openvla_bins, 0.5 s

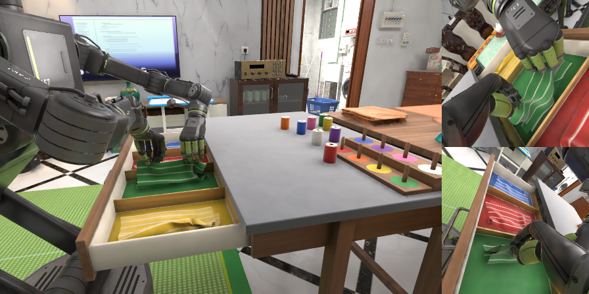R -236 51 823, 3 94 33, 21 -33 92, 0, tips 14 43 122, 21 56 125, 4 55 124, -13 53 122, -28 54 109. L -104 38 841, 2 94 33, 20 -33 92, 0, tips 15 -43 123, 21 -56 126, 4 -54 124, -13 -51 122, -28 -52 110. Base. Camera 1041, -2 -94 -33

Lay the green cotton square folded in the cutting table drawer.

131 146 116 128 128 128 0 128 128 128 128 128 128 128 128 128 128 128 128 128 128 128 131 146 115 128 128 128 0 128 128 128 128 128 128 128 128 128 128 128 128 128 128 128 128 128 128
